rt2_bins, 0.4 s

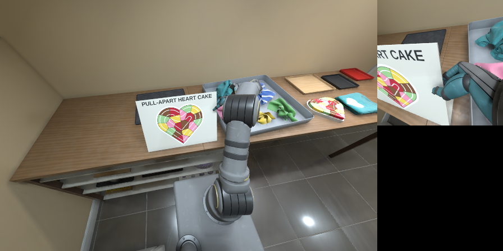R 492 -84 182, -31 79 -54, 87 0 -50, 0, tips 12 33 104, 17 43 105, 4 43 105. Base. Head -10 52. Camera 14 145 682, 61 -11 -79, -17 -98 0

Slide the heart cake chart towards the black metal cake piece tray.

0 128 126 128 128 128 128 255 126 118 134 128 136 133 128 131 130 128 128 128 128 128
